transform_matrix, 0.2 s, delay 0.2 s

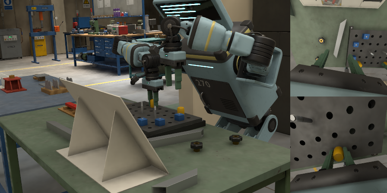R 391 -102 56, -1 0 -100, 1 -100 0, 29. L 551 256 222, 0 0 -100, -19 -98 0, 60. Base. Camera 1330 1235 465, -54 -81 -22, -82 56 -5
right matrix: 1.000 0.006 -0.007 0.391 0.006 -1.000 -0.001 -0.102 -0.007 0.001 -1.000 0.056; gripper: 0.029
left matrix: 0.981 -0.192 -0.003 0.551 -0.192 -0.981 -0.001 0.256 -0.002 0.001 -1.000 0.222; gripper: 0.060
base: 0.000 0.000 0.000

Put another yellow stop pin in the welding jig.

right matrix: 1.000 0.006 -0.001 0.393 0.006 -1.000 0.005 -0.102 -0.001 -0.005 -1.000 0.057; gripper: 0.046
left matrix: 0.981 -0.194 -0.001 0.551 -0.194 -0.981 0.000 0.256 -0.001 0.000 -1.000 0.221
